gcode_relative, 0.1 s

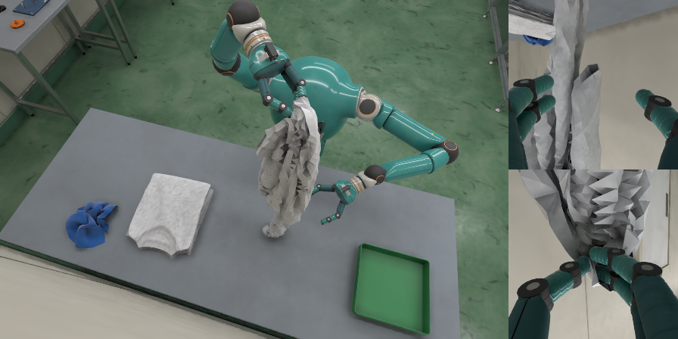R 558 -33 751, 68 67 -31, -70 71 0, 0, tips 0 -11 147, 12 5 147, -12 8 148. L 550 117 258, 64 -71 -30, 74 67 0, 86, tips 0 54 146, 12 -49 147, -12 -49 147. Base. Camera 961 -3 1218, -45 -13 -88, -28 96 1

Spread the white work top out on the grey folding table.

T2 G91 G1 X8.6 Y-8.7 Z-3.4 A0.0 B0.0 C0.0 S82.2
T2 M100 (thumb) 0.0 5.4 1.0
